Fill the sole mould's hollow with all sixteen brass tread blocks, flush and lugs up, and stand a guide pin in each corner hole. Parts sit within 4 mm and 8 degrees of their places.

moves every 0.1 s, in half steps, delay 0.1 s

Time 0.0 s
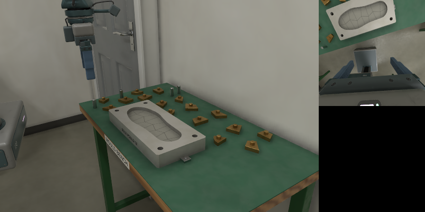C524 R451551428500600500531500405110e369460435

hold
R500496500
R500484500e500484500
R500466500e500466500
R500452500e498454500
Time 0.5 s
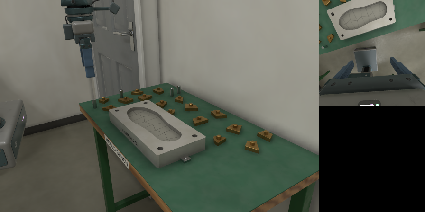C524 R451549428500600500531500405110e369459435

R500446500e498454500
R500448500e498456500
R500454500e500456500
R500458500e500456500
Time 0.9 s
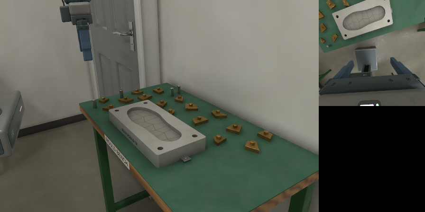C524 R451538428500600500531500405110e369450434

R500456500e500456500
R500458500e500456500
R500468500e504456501
R500484500e506470501
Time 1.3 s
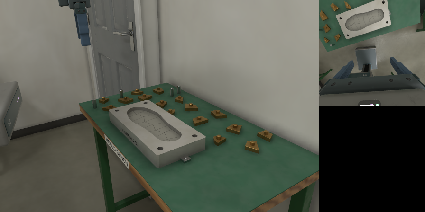C524 R451529428500600500531500405110e369441434

hold
hold
hold
hold
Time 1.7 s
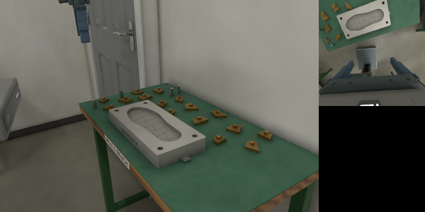C524 R451529428500600500531500405110e370437435

hold
B500500494
B500500482
R500500498 B500500465
B500500450
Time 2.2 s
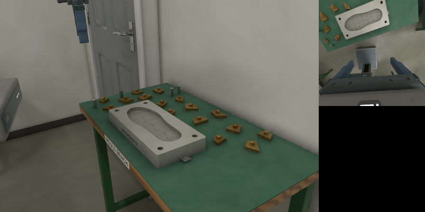C524 R451528425500600500529500404110e370437434

B500500438
R500498498 B500500430
B500500425
R500500498 B500500423
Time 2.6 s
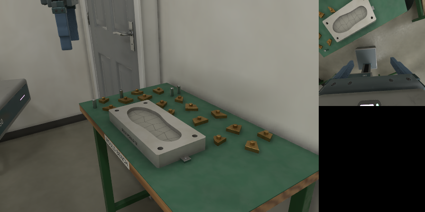C524 R448528405500600500511500401110e370437429

B500500424
B500500429
B500500438
B500500449
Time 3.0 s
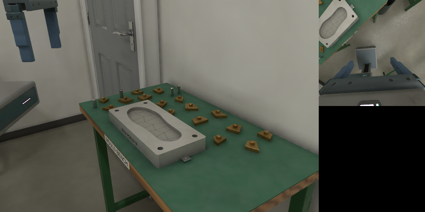C524 R440528383500600500490500400110e369437423

B500500462
R501500502 B500500478
B502500492
R501500504 B510500500
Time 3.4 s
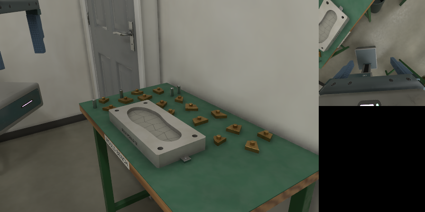C524 R435529374500600500480500402110e368437420

B524500502
B539500501
B550500500
B558500499
